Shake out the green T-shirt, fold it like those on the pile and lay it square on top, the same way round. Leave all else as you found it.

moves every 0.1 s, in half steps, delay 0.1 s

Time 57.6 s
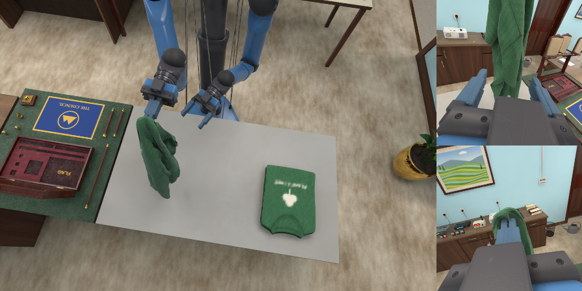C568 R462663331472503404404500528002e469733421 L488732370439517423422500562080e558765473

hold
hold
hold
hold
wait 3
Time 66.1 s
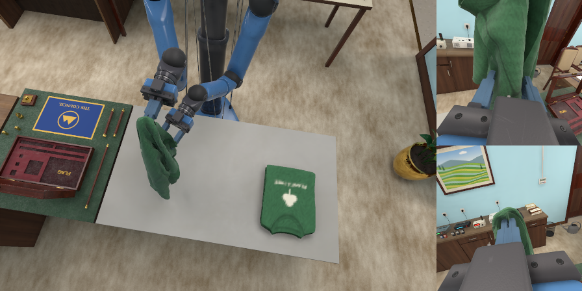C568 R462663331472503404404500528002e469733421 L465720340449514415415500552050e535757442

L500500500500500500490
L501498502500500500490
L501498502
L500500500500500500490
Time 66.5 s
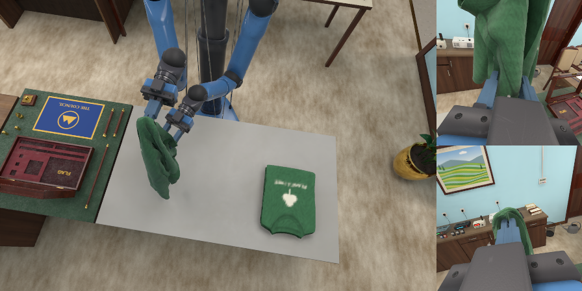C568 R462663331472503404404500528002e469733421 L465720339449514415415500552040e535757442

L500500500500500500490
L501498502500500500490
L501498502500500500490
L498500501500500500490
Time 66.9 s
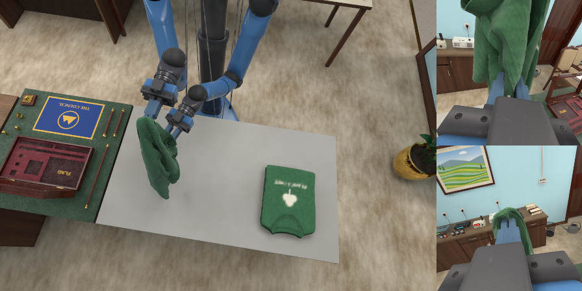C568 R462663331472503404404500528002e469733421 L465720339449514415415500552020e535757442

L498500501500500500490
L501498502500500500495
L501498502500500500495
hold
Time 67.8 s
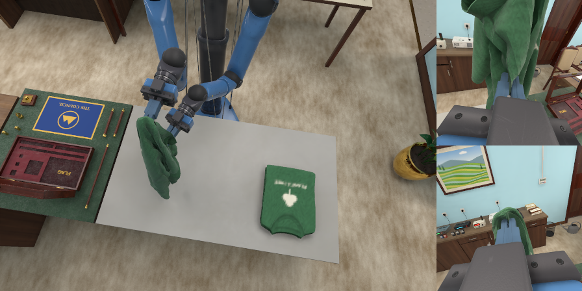C568 R462663331472503404404500528002e469733421 L465720340449514415415500552007e535757442

hold
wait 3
R497498502500498500500 L511496499498500497500
R491500505501496502500 L522492499495500491500
R489502509503494501500 L534486499492502486500
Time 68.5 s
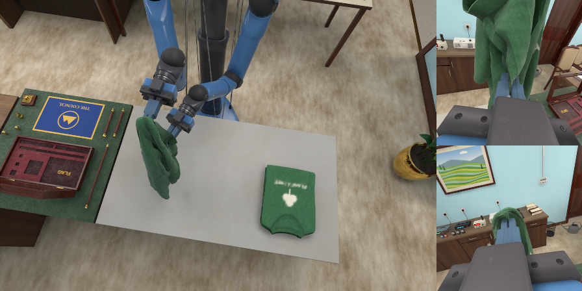C568 R461663331473503404404500527002e468734421 L467719339449514415415504552007e536757442

R487502510502492499500 L545482498488502484500
R484504512502490499500 L551476496486502480500
R484506512503488501500 L553472495487502477500
R484506512502488499500 L550466495486504476500
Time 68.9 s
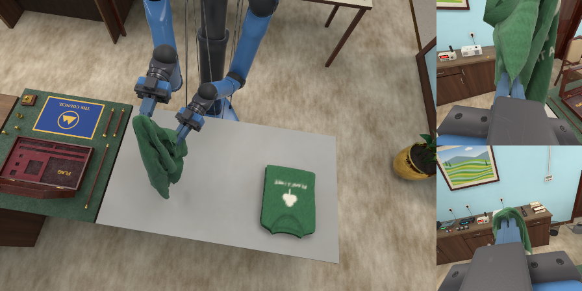C568 R458665333481505402402499519002e464735421 L478714338449514415418522552007e539757441

R485508511502488499500 L546464497486504476500
R490510510503486501500 L542464497484502477500
R492512509503488501500 L540462498484502477500
R493512511502488499500 L537458497486502476500
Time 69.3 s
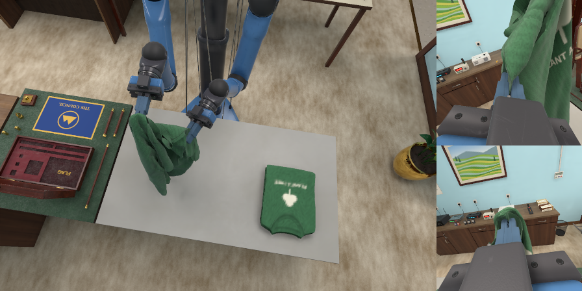C568 R455667335490507401400499510002e458737423 L488706338450514415425542551007e541756438

R493514511502488499500 L536454498485502474500
R493518511501488502500 L533450497484502472500
R496520509501488502500 L529446498484502472500
R496522509502488499500 L527444499485502474500
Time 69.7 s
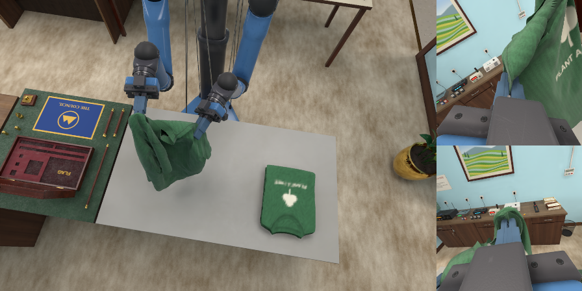C568 R454671338499508400400499500002e453741426 L495695337451514414437563546007e541753430

R496522509502488499500 L525444500485502474500
R499522510503488501500 L523442501484502472500
R501522511503488501500 L519444501485502474500
R505522509503488501500 L514446501486500476500
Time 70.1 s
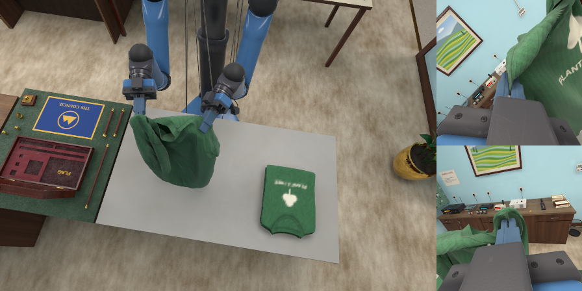C568 R454677340509510401400499491002e450744429 L500683337453514413453579539007e540747421

R511524507503488501500 L513446502484500477500
R518522508503488501500 L511444503484500477500
R527524507503488501500 L511446503487498477500
R535524505503486501500 L511446503487498477500
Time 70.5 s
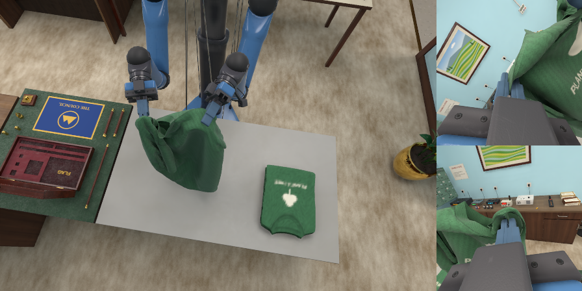C568 R458682341517513402402499482002e449747433 L503671337456513411468590529007e537739413

R542524506504486500500 L511446503487498477500
R547524506504488500500 L509444504487498477500
R550524504503488501500 L507446505487500477500
R552524503504488502500 L506448506486500480500
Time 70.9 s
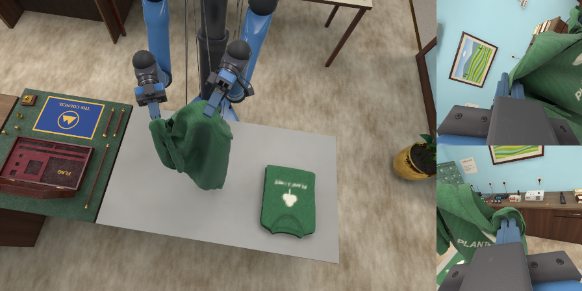C568 R468687342527515405404500473002e452749436 L505659338458512410485597520007e534731405

R549522502503490501500 L506454506487498482500
R538516502503492501500 L505464504492498486500
R524512502503494501500 L502474503495500491500
R512508500 L499486503495500496500
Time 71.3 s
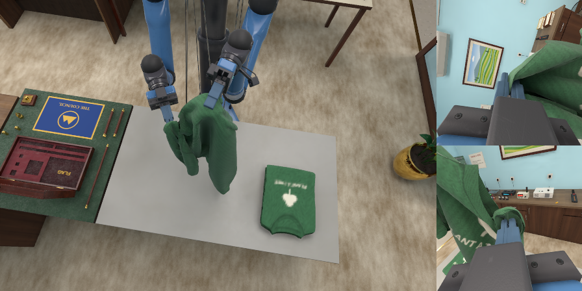C568 R476691342532516407406500467002e454750437 L505652338460511409495599514007e532726402

R503506501
L501496502
hold
hold
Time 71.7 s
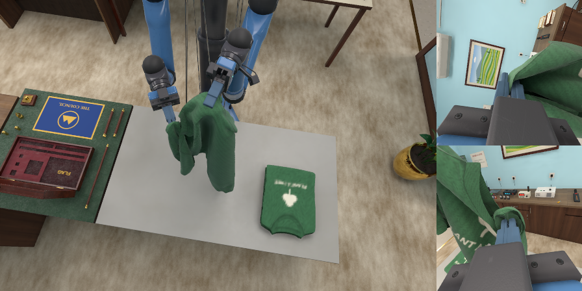C568 R477691342533517407406500466002e455750438 L505652338460511409496599513007e532725401

hold
hold
hold
hold
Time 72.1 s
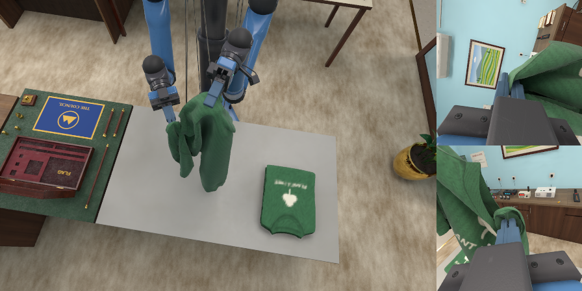C568 R478691342533517407406500466002e455750438 L505652338460511409496599513007e532725401

hold
hold
hold
hold
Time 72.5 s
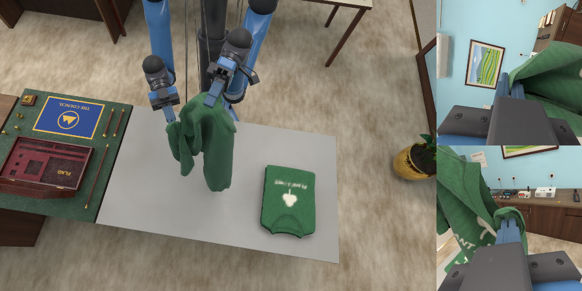C568 R478691342533517407406500466002e455750438 L505652338460511409496599513007e532725401

hold
hold
hold
hold
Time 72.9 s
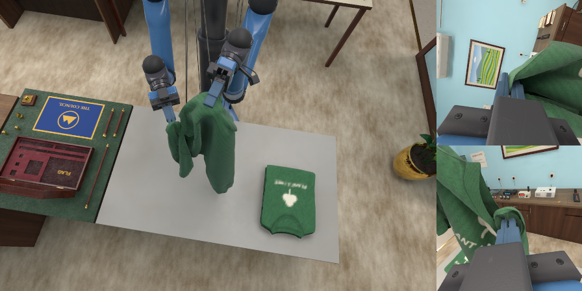C568 R478691342533517407406500466002e455750438 L505652338460511409496599513007e532725401

hold
hold
hold
hold
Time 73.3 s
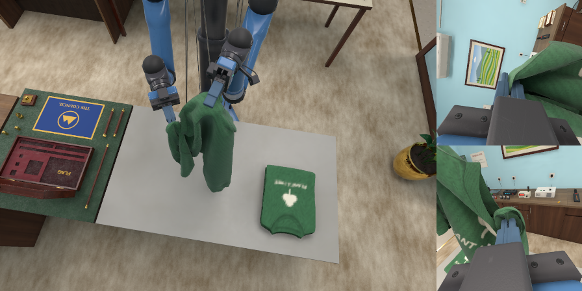C568 R478691342533517407406500466002e455750438 L505652338460511409496599513007e532725401

hold
hold
hold
hold
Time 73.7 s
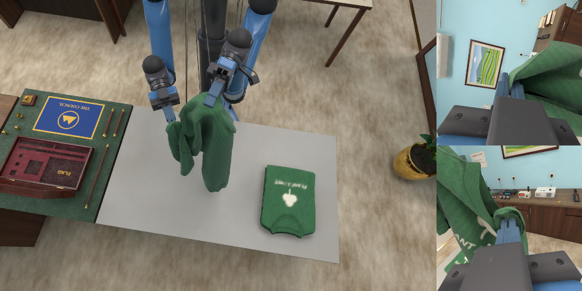C568 R478691342533517407406500466002e455750438 L505652338460511409496599513007e532725401

hold
hold
hold
hold
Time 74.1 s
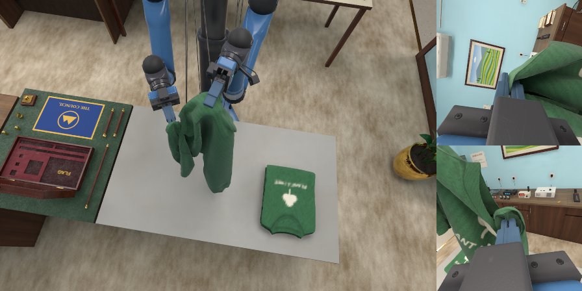C568 R478691342533517407406500466002e455750438 L505652338460511409496599513007e532725401

hold
hold
hold
hold
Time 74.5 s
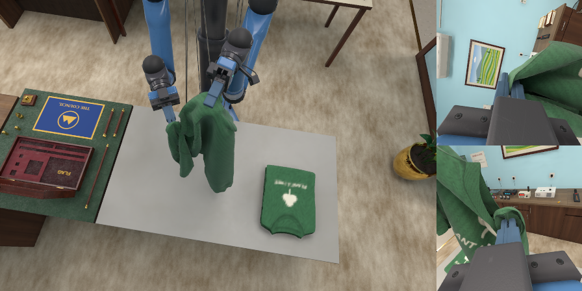C568 R478691342533517407406500466002e455750438 L505652338460511409496599513007e532725401

hold
hold
hold
hold
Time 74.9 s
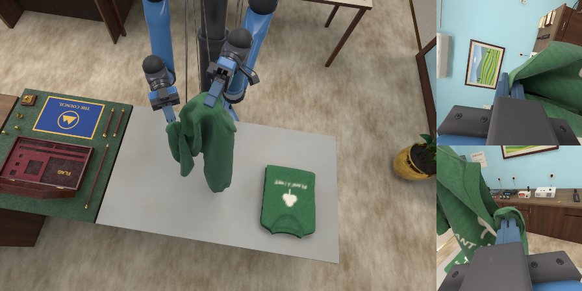C568 R478691342533517407406500466002e455750438 L505652338460511409496599513007e532725401

hold
hold
hold
hold
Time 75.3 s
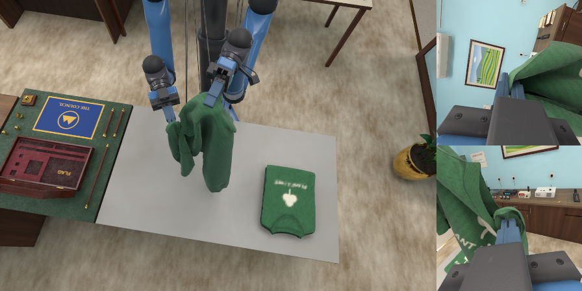C568 R478691342533517407406500466002e455750438 L505652338460511409496599513007e532725401

hold
hold
hold
hold
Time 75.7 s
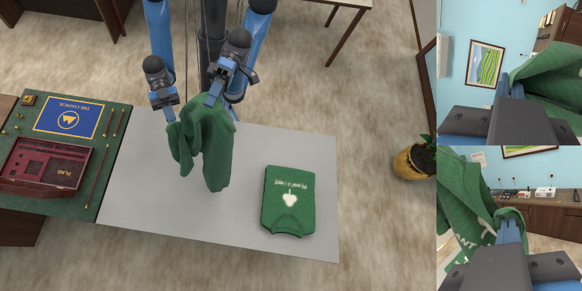C568 R478691342533517407406500466002e455750438 L505652338460511409496599513007e532725401

hold
hold
hold
hold
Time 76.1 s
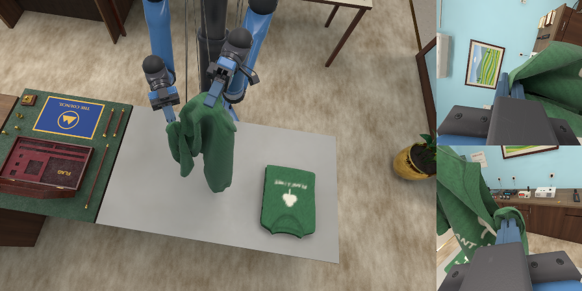C568 R478691342533517407406500466002e455750438 L505652338460511409496599513007e532725401

hold
R498502501501500502540
R498504501501500502540
R500504500501500502540
R502506499501500502540
R504504500501500502538
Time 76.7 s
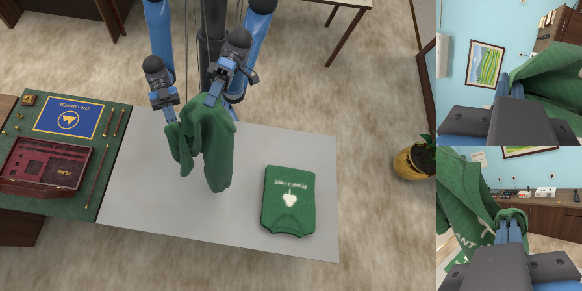C568 R478691342533517407406500466012e455750438 L505651338460510409496599513007e532725401

R504502500 L500500500
R503502501
R501502502
R501502502
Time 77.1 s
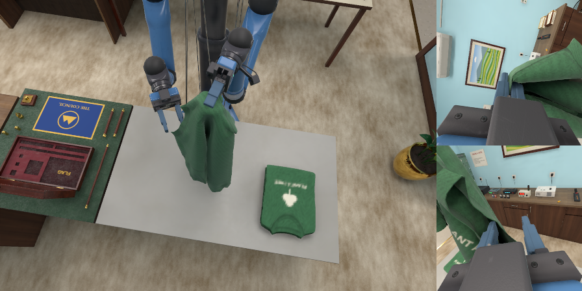C568 R479693342533518407406499466050e455750438 L505651338460510409496599513007e532725401

R499502505
R496502509
R494500517
R492500526
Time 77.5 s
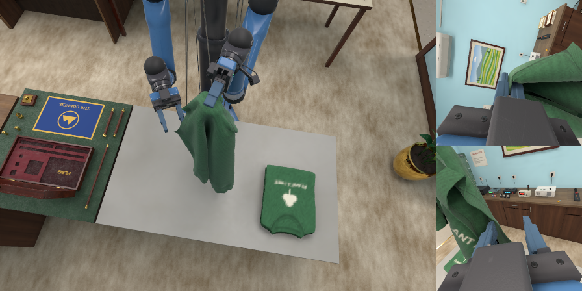C568 R478693343533518407406499466050e455751440 L505651338460510409496599513007e532725401

R489500529
R488502532
R489502536502498499500
R486502540503498501500
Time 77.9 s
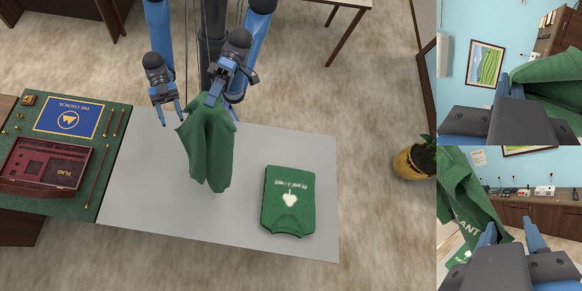C568 R476694349533517407406499466050e454753443 L505651338460510409496599513007e532725401

R483504539503498501500
R483504539503498501500
R484504537503498501500
R487504533503498501500
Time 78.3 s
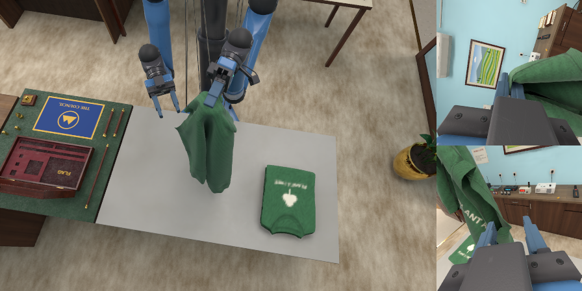C568 R472695359535520408406500465050e451755447 L505651338460510409496599513007e532725401

R489506525503496501500
R491508517501496502500
R493510511501496502500
R494512510503494501500
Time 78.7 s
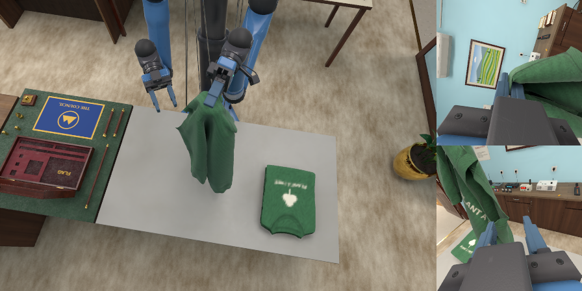C568 R470696364537521409407499462050e449757450 L505651338460510409496599513007e532725401

R493518508502494499500
R493522508500494500500
R495526507501494502500
R495528507501494502500
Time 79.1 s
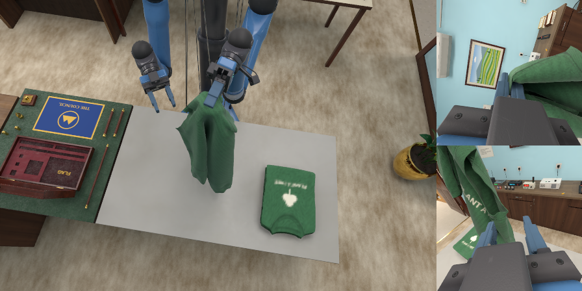C568 R468701366541522412409500458050e448759455 L505651338460510409496599513007e532725401

R495532507500492500500
R497538506500492500500
R497540506500494500500
R497544506500494500500
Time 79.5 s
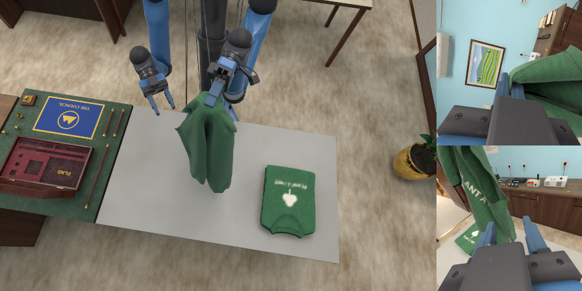C568 R467709367546523414412499453050e447761463 L505651338460510409496599513007e532725401

R497548506501494502500
R497550506501494502500
R498554504502494499500
R498556504502494499500
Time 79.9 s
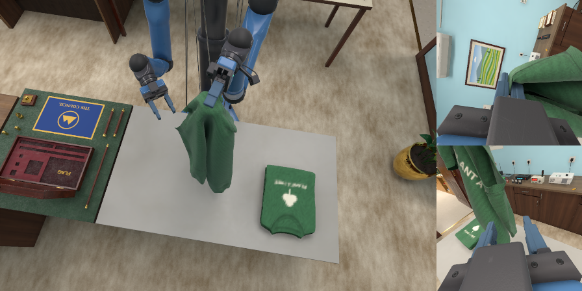C568 R467720368550523416414499449050e448763473 L505651338460510409496599513007e532725401

R498560504500494500500
R499562505500494500500
R500564504501494502500
R499566503501494502500
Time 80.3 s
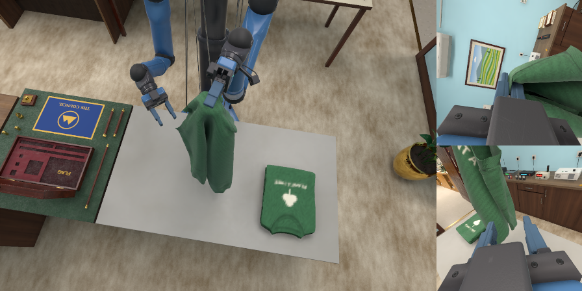C568 R466733369554524419417500445050e450765481 L505651338460510409496599513007e532725401

R499564503500494500500
R499558503500494500500
R501546502
R501530502501498502500
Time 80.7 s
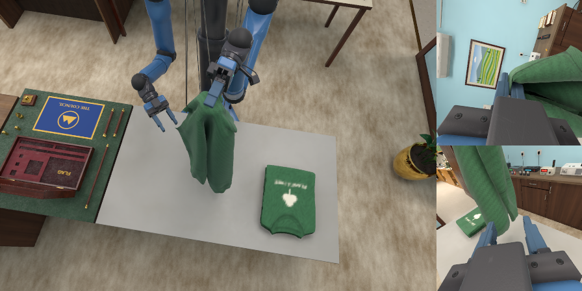C568 R466747369557524422419499441050e451765487 L505651338460510409496599513007e532725401

R501514502
hold
hold
hold
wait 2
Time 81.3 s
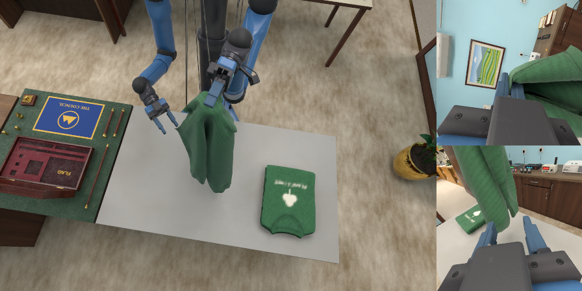C568 R466750369557525422420499440050e451765487 L505651338460510409496599513007e532725401

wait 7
L498498501500504500500
L497498499500510500500
L497500495499514498500
L498500492497518499500
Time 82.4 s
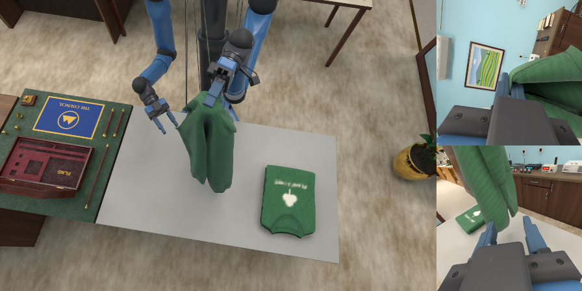C568 R466750369557525422420499440050e451765487 L505651338456510411497599513007e535724400

R500500500 L496500493498524501500
L496500493499526498500
L494498494499526498500
L494498494497526499500
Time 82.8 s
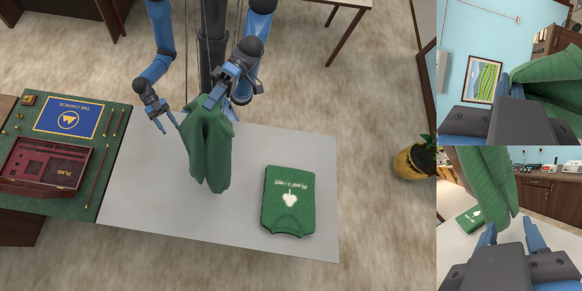C568 R466750369557525422420499440050e451765487 L504652336441510420500599513007e543724398

L494500494497526499500
L494500494499526498500
L494500494499526498500
L497500495497526499500
